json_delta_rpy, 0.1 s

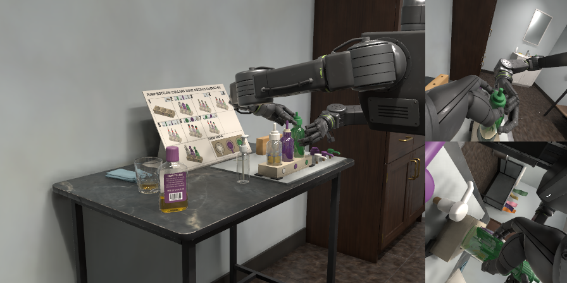R 436 -131 97, 64 69 -33, -73 68 1, 44, tips 12 7 105, 20 64 106, 6 63 106, -8 36 47, -18 35 43. L 446 -121 161, -83 -19 -53, -22 97 0, 10, tips 12 -30 102, 12 -68 103, 5 -37 53, -9 -36 47, -18 -35 42. Base. Camera -310 1153 397, 65 -73 -20, -75 -66 -1

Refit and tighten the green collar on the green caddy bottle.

{"right": {"grip": 0.37, "thumb": {"thumb_x": -0.1, "thumb_y": -3.4, "thumb_z": 1.0}}, "left": {"grip": 0.00}}
